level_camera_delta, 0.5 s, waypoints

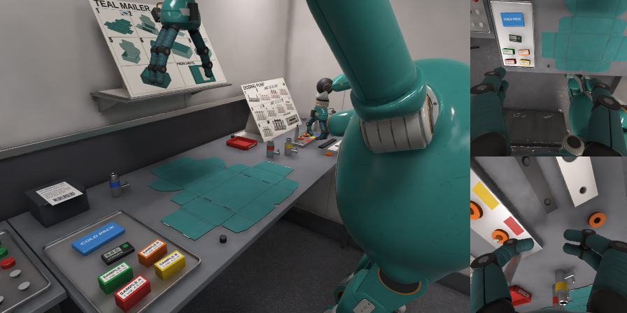R 371 409 1219, -7 100 0, 37 3 -93, 41, tips 0 -30 130, 12 29 131, -12 29 131. L -109 63 623, -1 100 0, 62 0 78, 126, tips 0 75 145, 12 -74 147, -12 -74 147. Base. Camera 461, 0 38 92, 100 0 0

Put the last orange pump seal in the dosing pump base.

R543511419501500491499t500500500i500499500m500499500 L500500500 B500500500
